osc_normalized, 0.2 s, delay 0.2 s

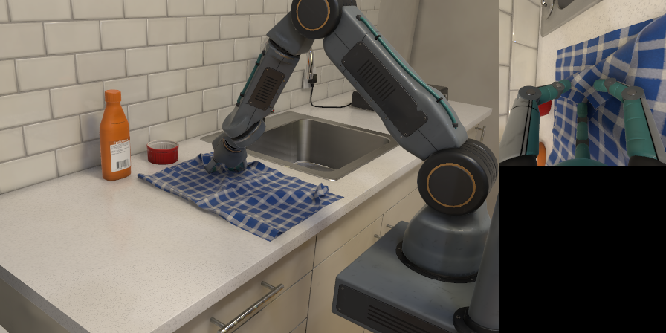R 684 -73 935, 63 -44 -64, -53 37 -76, 41, tips 0 -29 146, 25 14 146, -25 13 147. Camera -139 882 1412, 56 -74 -36, -78 -62 5

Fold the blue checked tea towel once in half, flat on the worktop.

[-0.001, 0.000, -0.005, 0.000, 0.000, 0.000, 0.57, 0.000, -0.008, 0.008, 0.011, 0.006, 0.009, -0.005, 0.008, 0.009]
